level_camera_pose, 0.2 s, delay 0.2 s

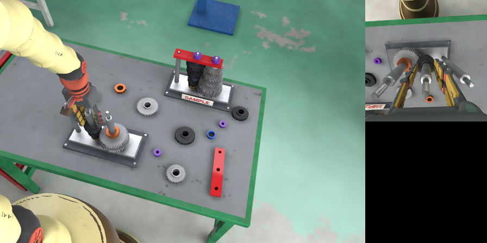R -264 864 530, 1 100 -1, -97 1 26, 49. Base. Camera 1007, 6 85 53, 100 -7 0
R434716383501600499403501526049 B500500500

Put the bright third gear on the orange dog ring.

R434703383
